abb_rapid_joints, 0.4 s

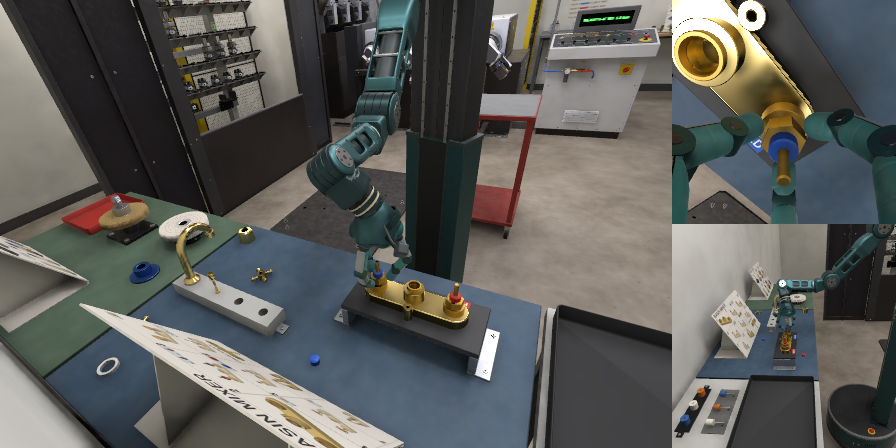R joints -27 37 57 39 -102 80, 475 279 118, 1 0 -100, 67 -74 0, 34, tips 0 -25 152, 22 13 152, -22 13 152. Torso joints 845. Base. Camera 820 645 568, -49 -69 -54, -77 63 -10
MoveAbsJ [-27.2,36.7,57.0,39.3,-102.2,80.3], vmax, fine, tool0;
g_MoveTo 34.0;
Set_thumb [0.0,-25.3,151.6];
Set_index [21.9,12.6,151.8];
Set_middle [-22.0,12.7,152.1];
Set_torso [845.0];
Set_base [0.0,0.0,0.0];

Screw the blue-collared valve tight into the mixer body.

MoveAbsJ [-30.3,51.0,28.4,24.4,-111.2,38.7], vmax, fine, tool0;
g_MoveTo 38.0;
Set_thumb [0.0,-27.3,152.6];
Set_index [23.9,13.6,152.8];
Set_middle [-23.7,14.1,152.1];
Set_base [0.1,0.0,0.0];
